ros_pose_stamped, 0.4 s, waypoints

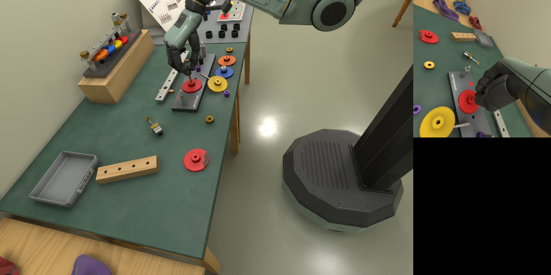R 691 91 919, 3 0 -100, 72 69 2, 7, tips 20 43 148, 31 69 150, 8 69 149, -14 51 69. Base. Camera 450 665 1310, 24 -58 -78, -97 -20 -15
pose: {position: {x: 0.6910, y: 0.0907, z: 0.9194}, orientation: {x: 0.393, y: 0.920, z: 0.007, w: 0.013}}
gripper: {position: 0.0069}
thumb: {thumb_x: 0.0200, thumb_y: 0.0429, thumb_z: 0.1481}
index: {index_x: 0.0307, index_y: 0.0691, index_z: 0.1496}
middle: {middle_x: 0.0083, middle_y: 0.0686, middle_z: 0.1493}
ring: {ring_x: -0.0136, ring_y: 0.0510, ring_z: 0.0691}
base: {forward: 0.0000, left: 0.0000, turn_left: 0.000}

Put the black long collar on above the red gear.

pose: {position: {x: 0.6886, y: 0.0891, z: 0.9184}, orientation: {x: 0.393, y: 0.920, z: 0.008, w: 0.013}}
gripper: {position: 0.0000}
thumb: {thumb_x: 0.0207, thumb_y: 0.0470, thumb_z: 0.1469}
index: {index_x: 0.0305, index_y: 0.0668, index_z: 0.1489}
middle: {middle_x: 0.0083, middle_y: 0.0666, middle_z: 0.1484}
ring: {ring_x: -0.0136, ring_y: 0.0510, ring_z: 0.0697}
